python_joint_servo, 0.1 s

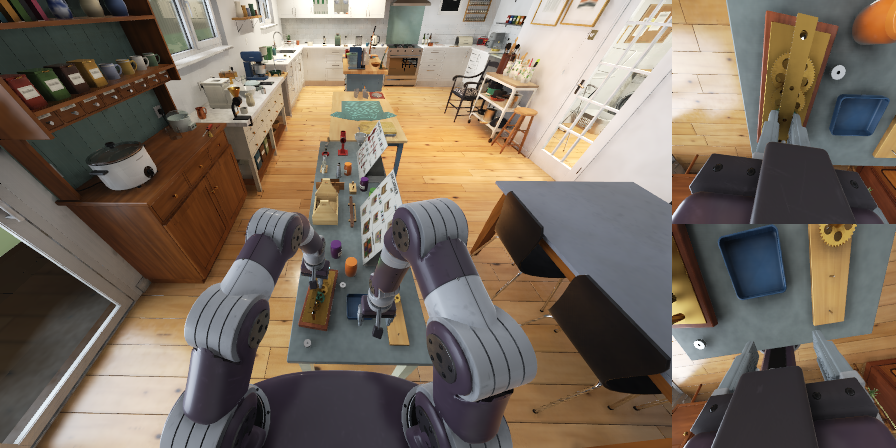R joints -14 22 33 118 0 7 14, 329 -124 134, 0 0 -100, 0 -100 0, 79. L joints -16 43 25 82 0 30 5, 478 71 112, -1 0 -100, -18 -98 0, 18. Torso joints 809. Base. Camera 25 -1 868, 72 0 -70, 0 -100 0
right.servo_j([-0.241, 0.378, 0.580, 2.064, -0.001, 0.121, 0.247])
right.gripper.move(0.079)
left.servo_j([-0.273, 0.752, 0.441, 1.427, 0.000, 0.525, 0.095])
left.gripper.move(0.018)
torso.move(0.809)
base.move(0.000, 0.000, 0.000)

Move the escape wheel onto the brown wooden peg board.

right.servo_j([-0.309, 0.412, 0.554, 2.008, 0.005, 0.170, 0.326])
right.gripper.move(0.072)
left.servo_j([-0.230, 0.736, 0.439, 1.437, -0.001, 0.535, 0.026])
left.gripper.move(0.007)
